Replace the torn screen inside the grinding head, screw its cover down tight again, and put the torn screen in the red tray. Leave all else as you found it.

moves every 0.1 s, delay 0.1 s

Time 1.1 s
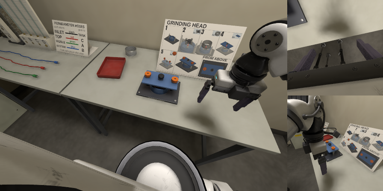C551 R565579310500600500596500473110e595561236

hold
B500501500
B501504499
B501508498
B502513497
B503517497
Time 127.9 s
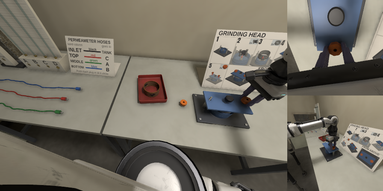C551 R612595327500600500496500600032e594550239

R501502499500561500500
R501502499500561500500e496486499
R501502499500561500500
R501502499500561500500e495485500
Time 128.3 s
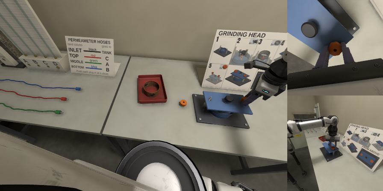C551 R611595327500600501574500567032e592545239

R501502499500561500500
R501502499500562500500e499498500
R501502499500562500500
R501502499500561500500
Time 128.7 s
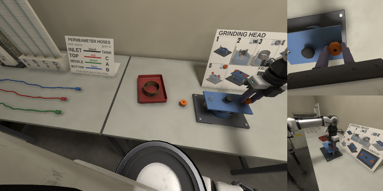C551 R611595327500600501599500485032e591541239

R501502499500561500500e501502500
R500502499500561501500
R500502499500561501500e501502499
R500502499500561500500
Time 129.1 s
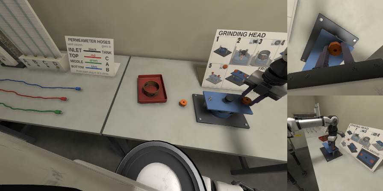C551 R611595327501600500552500415032e591541239

R500502499500561500500
R500502499500561500500e501505499
R500502499500561500500
R500502499500561500500e501504498
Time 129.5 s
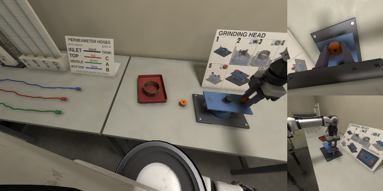C551 R611595327501600500468500405032e591540239

R500503499500559500500e501503498
R500502499500551500500
R500502499500540500514
R500502499500523500500
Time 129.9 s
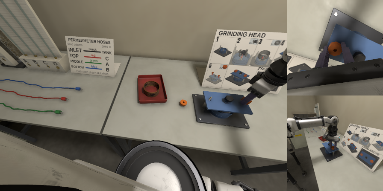C551 R611595327500600500410500456032e591541239

hold
hold
hold
hold
